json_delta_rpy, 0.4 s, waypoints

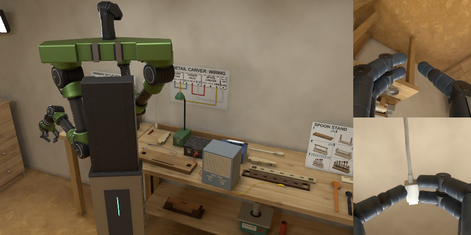R 526 -191 1611, 86 -51 -7, 51 86 0, 12, tips 0 -15 128, 12 14 130, -12 14 130. L 326 451 1087, 31 3 -95, -9 100 0, 15, tips 0 17 145, 12 -16 146, -12 -16 146. Base. Camera -1449 -216 2030, 91 -5 -42, -6 -100 0

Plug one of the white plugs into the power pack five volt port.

{"right": {"position": {"x": -0.5, "y": -0.6, "z": 0.1}, "rotation": {"roll": 0.0, "pitch": 0.0, "yaw": -0.2}, "grip": 0.00, "thumb": {"thumb_x": 0.0, "thumb_y": 7.8, "thumb_z": -4.7}, "index": {"index_x": 0.0, "index_y": -7.9, "index_z": -4.4}, "middle": {"middle_x": 0.0, "middle_y": -7.2, "middle_z": -3.7}}, "left": {"position": {"x": 0.0, "y": -0.5, "z": 0.2}, "rotation": {"roll": 0.3, "pitch": 0.2, "yaw": 0.2}, "grip": 0.13, "thumb": {"thumb_x": 0.0, "thumb_y": 0.2, "thumb_z": 0.1}, "index": {"index_x": 0.0, "index_y": -0.6, "index_z": 0.6}, "middle": {"middle_x": 0.0, "middle_y": -0.5, "middle_z": -0.2}}, "base": {"forward": 0.0, "left": 0.2, "turn_left": 0.0}}
